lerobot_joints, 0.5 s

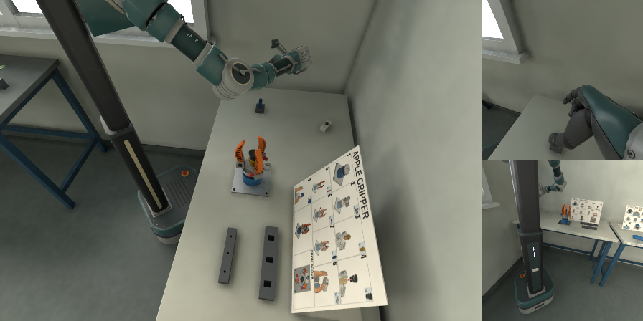R joints 36 37 -40 65 99 -73 -37, 522 -148 984, -44 38 -81, 65 76 0, 46, tips 15 6 124, 15 90 125, 6 44 74, -10 40 66, -21 39 60. Torso joints 914. Base. Camera -77 -921 1653, 32 52 -79, 85 -53 -1
{"j1.pos": 36.1, "j2.pos": 36.8, "j3.pos": -40.0, "j4.pos": 65.0, "j5.pos": 99.1, "j6.pos": -72.9, "j7.pos": -36.7, "grip.pos": 48, "thumb_x.pos": 15.3, "thumb_y.pos": 6.4, "thumb_z.pos": 124.3, "index_x.pos": 15.4, "index_y.pos": 90.4, "index_z.pos": 125.4, "middle_x.pos": 6.3, "middle_y.pos": 43.8, "middle_z.pos": 74.3, "ring_x.pos": -9.7, "ring_y.pos": 40.0, "ring_z.pos": 66.0, "little_x.pos": -21.5, "little_y.pos": 39.1, "little_z.pos": 60.0, "t1.pos": 913.9, "forward.pos": 0.0, "left.pos": 0.0, "turn_left.pos": 0.0}

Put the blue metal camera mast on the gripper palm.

{"j1.pos": 35.8, "j2.pos": 28.6, "j3.pos": -39.3, "j4.pos": 44.1, "j5.pos": 98.5, "j6.pos": -71.4, "j7.pos": -53.6, "grip.pos": 29, "thumb_x.pos": 15.2, "thumb_y.pos": 17.8, "thumb_z.pos": 124.4, "index_x.pos": 15.4, "index_y.pos": 74.7, "index_z.pos": 125.4, "middle_x.pos": 6.3, "middle_y.pos": 43.3, "middle_z.pos": 74.1, "ring_x.pos": -9.6, "ring_y.pos": 40.0, "ring_z.pos": 65.4, "little_x.pos": -20.8, "little_y.pos": 39.0, "little_z.pos": 59.8, "t1.pos": 914.0, "forward.pos": -0.2, "left.pos": -0.1, "turn_left.pos": 0.0}
